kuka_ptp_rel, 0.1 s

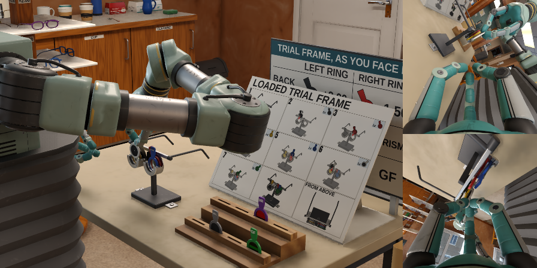R joints 76 35 -72 123 -121 87 62, 415 -15 162, 6 51 -86, -100 3 -5, 0, tips 0 -10 146, 6 3 145, -6 4 146. L joints 16 61 -43 116 -48 43 -105, 372 123 104, 15 -98 -11, 3 -10 99, 11, tips 0 14 147, 12 -7 146, -12 -7 146. Torso joints 402. Base. Camera -440 -1166 633, 64 70 -31, 74 -68 0

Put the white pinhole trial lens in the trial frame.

R: PTP_REL {A1 -0.10, A2 0.09, A3 -0.03, A4 0.15, A5 -0.08, A6 -0.05, A7 0.06}
R: GRIP(0.0)
L: GRIP(11.7)
